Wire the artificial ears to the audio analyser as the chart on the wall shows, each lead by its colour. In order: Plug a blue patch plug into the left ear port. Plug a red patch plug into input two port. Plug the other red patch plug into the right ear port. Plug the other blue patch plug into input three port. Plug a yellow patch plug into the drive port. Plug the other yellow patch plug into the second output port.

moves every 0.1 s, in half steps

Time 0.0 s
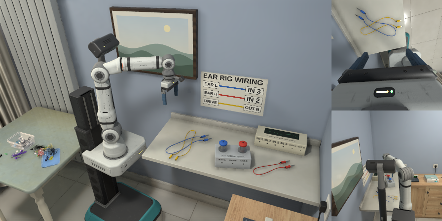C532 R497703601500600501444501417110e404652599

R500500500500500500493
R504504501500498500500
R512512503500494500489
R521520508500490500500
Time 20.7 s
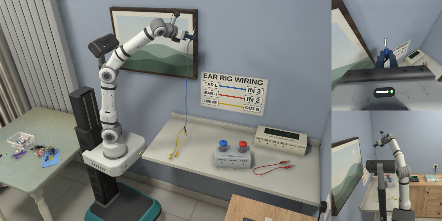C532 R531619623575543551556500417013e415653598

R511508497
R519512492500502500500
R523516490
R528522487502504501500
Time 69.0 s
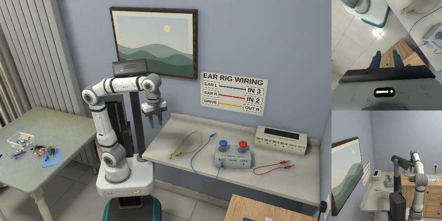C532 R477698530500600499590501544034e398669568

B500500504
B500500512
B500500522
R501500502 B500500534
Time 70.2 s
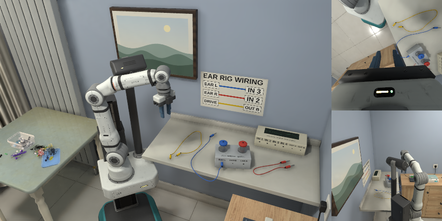C532 R490698554500600499571501570034e402669565

B501499616
B501499622
B500497622
R493498502 B500497626
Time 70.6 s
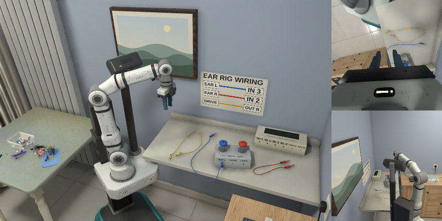C532 R491698575500600499553501585034e405669564

B503499628
B500495621
B498494617
B501498611
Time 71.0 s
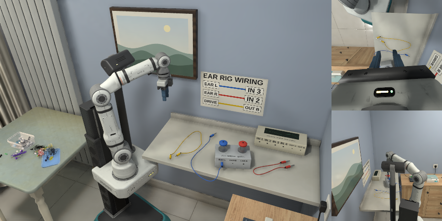C532 R490698598501600499528500596034e409669564

B501495605
B499491597
B502495591
R517506505 B502493588
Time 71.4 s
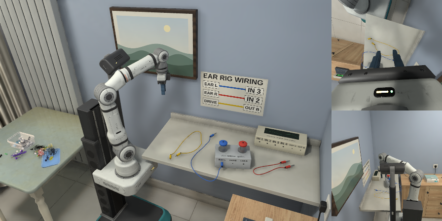C532 R487699617500600499507501600034e413669566

R499500498 B500490575
B503493568
R514506504 B504492563
B502489553
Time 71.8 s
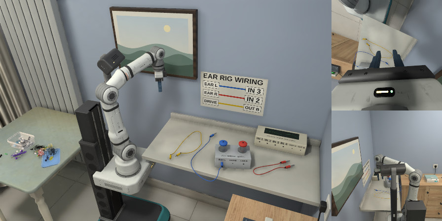C532 R481699625500600499495501600034e414669567

B502490546
B501490535
hold
R497498495
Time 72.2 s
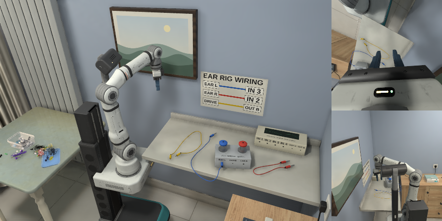C532 R477698629501600499489501599034e415669567

hold
R502500501
hold
R502500501
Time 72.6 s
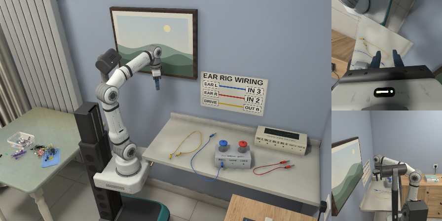C532 R477698630501600499487501599034e416669567

hold
hold
hold
B497500500
B488500500
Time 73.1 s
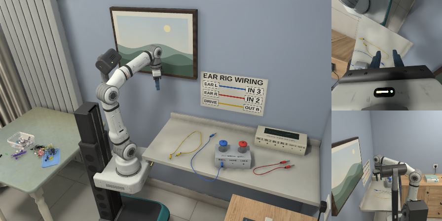C532 R477698630500600499487501599034e416669567

B475500500
B465501497
B462502493
B466502493
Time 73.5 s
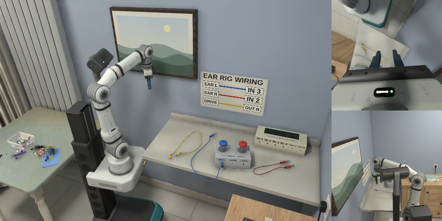C532 R462698635501600499486501599034e404669571

B476502493
B488502493
B496502490
B499502483
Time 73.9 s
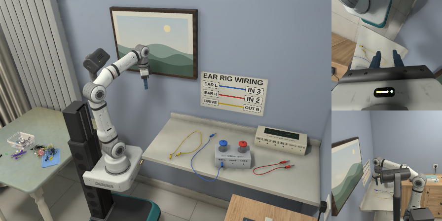C532 R459698635501600499487501599034e398669572

B500502474
B500502463
R502500499 B500502452
B500503442
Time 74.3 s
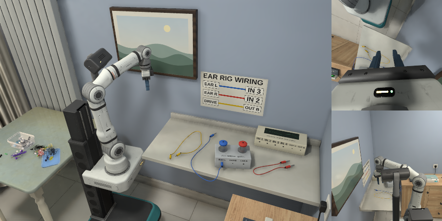C532 R462698631501600499493501600034e397669572

R501500498 B500503431
R501500498 B500503421
B500503410
B499504403
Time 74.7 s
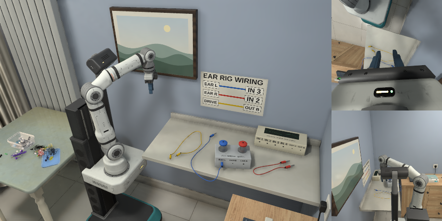C532 R468698618500600499510501600034e395669571

B499504395
R499500502 B500503388
R502500494500502500500 B501505384
R501500496 B498509384
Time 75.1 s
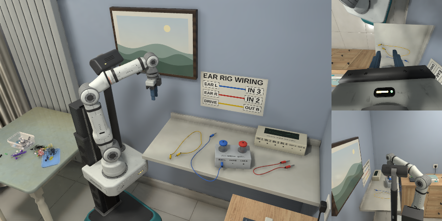C532 R473698600500600500530500595034e391669570

B499506384
B502504386
B498510391
B498508395
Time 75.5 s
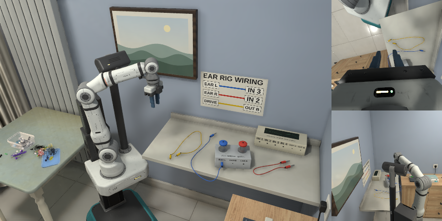C532 R475698579500600499558501582034e387669572

B501504401
B499508401
R508502517 B498508405
B501504411
